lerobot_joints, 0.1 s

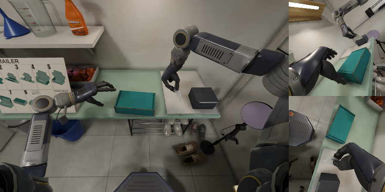R joints 29 102 -90 74 104 -89 -27, 507 -154 163, -17 -51 -84, 26 80 -54, 0, tips 15 41 124, 24 52 125, 7 52 125, -10 43 56, -22 42 51. L joints 76 35 -61 99 102 -70 -60, 480 186 130, 36 -58 -73, -39 62 -68, 93, tips 15 9 124, 21 -101 126, 4 -97 125, -12 -94 121, -27 -96 107. Torso joints 451. Base. Head 0 49. Camera 112 1 560, 66 0 -75, 0 -100 0
{"right_j1.pos": 29.1, "right_j2.pos": 102.4, "right_j3.pos": -90.1, "right_j4.pos": 73.7, "right_j5.pos": 104.2, "right_j6.pos": -89.4, "right_j7.pos": -26.7, "right_grip.pos": 0, "right_thumb_x.pos": 15.4, "right_thumb_y.pos": 41.1, "right_thumb_z.pos": 124.1, "right_index_x.pos": 24.0, "right_index_y.pos": 52.2, "right_index_z.pos": 125.1, "right_middle_x.pos": 6.8, "right_middle_y.pos": 52.3, "right_middle_z.pos": 124.9, "right_ring_x.pos": -10.1, "right_ring_y.pos": 42.6, "right_ring_z.pos": 55.9, "right_little_x.pos": -21.8, "right_little_y.pos": 41.8, "right_little_z.pos": 50.9, "left_j1.pos": 75.5, "left_j2.pos": 34.5, "left_j3.pos": -61.1, "left_j4.pos": 99.1, "left_j5.pos": 101.8, "left_j6.pos": -69.8, "left_j7.pos": -60.3, "left_grip.pos": 97, "left_thumb_x.pos": 15.0, "left_thumb_y.pos": 8.9, "left_thumb_z.pos": 124.0, "left_index_x.pos": 21.1, "left_index_y.pos": -100.7, "left_index_z.pos": 125.7, "left_middle_x.pos": 3.9, "left_middle_y.pos": -96.7, "left_middle_z.pos": 125.4, "left_ring_x.pos": -12.1, "left_ring_y.pos": -94.3, "left_ring_z.pos": 121.4, "left_little_x.pos": -27.3, "left_little_y.pos": -95.6, "left_little_z.pos": 106.7, "t1.pos": 451.3, "forward.pos": 0.0, "left.pos": 0.0, "turn_left.pos": 0.0, "pan.pos": 0.0, "tilt.pos": 48.8}

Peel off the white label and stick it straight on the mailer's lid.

{"right_j1.pos": 27.0, "right_j2.pos": 103.0, "right_j3.pos": -91.9, "right_j4.pos": 72.2, "right_j5.pos": 105.3, "right_j6.pos": -87.9, "right_j7.pos": -16.9, "right_grip.pos": 0, "right_thumb_x.pos": 17.1, "right_thumb_y.pos": 52.1, "right_thumb_z.pos": 120.1, "right_index_x.pos": 22.3, "right_index_y.pos": 47.8, "right_index_z.pos": 123.2, "right_middle_x.pos": 6.2, "right_middle_y.pos": 47.6, "right_middle_z.pos": 122.8, "right_ring_x.pos": -10.3, "right_ring_y.pos": 42.9, "right_ring_z.pos": 55.9, "right_little_x.pos": -21.2, "right_little_y.pos": 41.4, "right_little_z.pos": 51.6, "left_j1.pos": 75.6, "left_j2.pos": 34.5, "left_j3.pos": -61.1, "left_j4.pos": 99.1, "left_j5.pos": 101.7, "left_j6.pos": -69.8, "left_j7.pos": -60.3, "left_grip.pos": 86, "left_thumb_x.pos": 15.0, "left_thumb_y.pos": 3.0, "left_thumb_z.pos": 124.6, "left_index_x.pos": 21.2, "left_index_y.pos": -96.9, "left_index_z.pos": 125.1, "left_middle_x.pos": 3.9, "left_middle_y.pos": -91.7, "left_middle_z.pos": 125.3, "left_ring_x.pos": -12.1, "left_ring_y.pos": -89.3, "left_ring_z.pos": 121.4, "left_little_x.pos": -27.3, "left_little_y.pos": -90.6, "left_little_z.pos": 108.7, "t1.pos": 451.9, "forward.pos": -0.1, "left.pos": 0.1, "turn_left.pos": 0.0, "pan.pos": 0.0, "tilt.pos": 48.7}
